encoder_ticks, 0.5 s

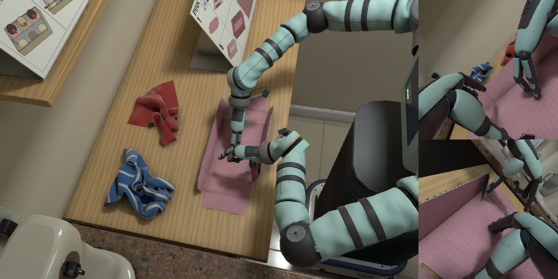R joints 70 31 -73 70 117 -56 -33, 514 0 12, 1 3 -100, 5 100 3, 81, tips 13 -8 102, 18 89 104, 3 90 105. L joints 68 46 -86 115 40 -100 135, 502 112 53, 34 3 -94, -93 -9 -34, 60, tips 13 10 103, 12 -89 103, 6 -37 63. Torso joints 287. Base. Camera 384 588 1038, 19 -47 -86, -97 -22 -9
2846,2399,1214,2846,3380,1416,1672,81,13,-8,102,18,89,104,3,90,105,2820,2571,1075,3361,2500,905,3581,60,13,10,103,12,-89,103,6,-37,63,287,0,0,2048

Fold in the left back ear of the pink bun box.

2843,2384,1207,2824,3382,1405,1663,71,10,-6,102,18,89,104,6,83,107,2857,2641,1081,3374,2519,973,3535,61,13,10,103,12,-89,103,6,-37,62,287,0,0,2048
